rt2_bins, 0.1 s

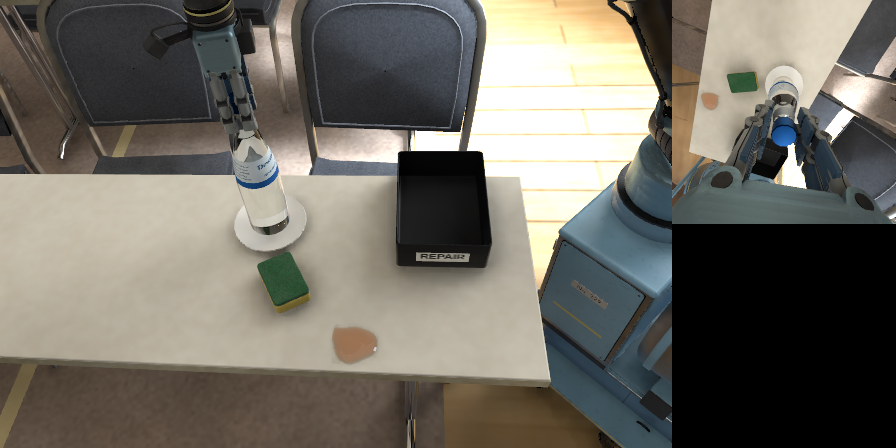R 697 679 292, 0 -1 -100, 83 -56 0, 35. Camera 58 965 872, 50 -34 -79, -65 -76 -8

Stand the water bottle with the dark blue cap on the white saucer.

0 128 128 126 128 128 128 200
